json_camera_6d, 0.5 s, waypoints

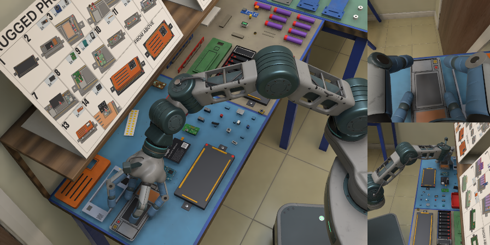R -136 218 1099, -37 89 27, -23 -36 90, 88, tips 0 -50 158, 50 0 157, 0 57 158, -57 0 158. Base. Camera 1061, -8 -58 -81
{"arm": {"position": [-0.136, 0.218, 1.099], "rotation": [-0.900, -0.270, -0.342, -0.233, -0.365, 0.901], "gripper": 0.088, "thumb": [0.000, -0.050, 0.158], "index": [0.050, 0.000, 0.157], "middle": [0.000, 0.057, 0.158], "ring": [-0.057, 0.000, 0.158]}, "base": [0.000, 0.000, 0.000]}

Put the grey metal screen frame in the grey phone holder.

{"arm": {"position": [-0.138, 0.206, 1.084], "rotation": [-0.900, -0.272, -0.342, -0.233, -0.364, 0.902], "gripper": 0.073, "thumb": [0.000, -0.050, 0.158], "index": [0.050, 0.000, 0.157], "middle": [0.000, 0.033, 0.154], "ring": [-0.033, 0.000, 0.154]}, "base": [0.000, 0.000, 0.000]}
